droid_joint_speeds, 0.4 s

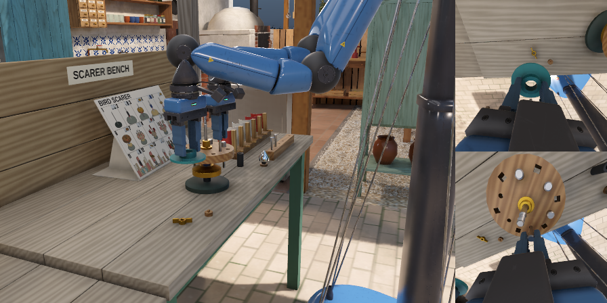R joints -37 31 64 0 -95 64, 511 106 177, 0 0 -100, -47 -88 0, 15. L joints 19 20 86 0 -106 -44, 530 370 206, 0 0 -100, -42 -91 0, 40. Torso joints 839. Base. Camera 241 1270 464, 20 -94 -27, -98 -20 -2

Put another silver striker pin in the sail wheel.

[0.00, 0.01, -0.10, 0.00, 0.09, 0.00, 0.92, 0.00, 0.00, 0.00, 0.00, 0.00, 0.00, 0.69, 0.000, 0.000, 0.000, 0.000]
